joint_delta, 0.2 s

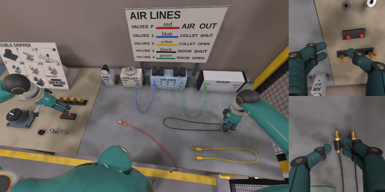R joints 57 91 -62 95 -88 77 22, 407 -498 25, -1 -6 -100, -100 6 1, 20, tips 0 -19 146, 12 18 147, -12 18 147. L joints 76 96 -57 128 -78 85 132, 348 320 161, 10 -1 -100, 16 99 0, 40, tips 0 29 145, 12 -28 147, -12 -28 146. Torso joints 487. Base. Camera 106 -171 732, 51 14 -85, 13 -99 -8

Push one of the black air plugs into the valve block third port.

R498496497501493499510501t500500500i500500500m500500500 L500500500500500500500499t500500500i500499500m500500500 B500500500
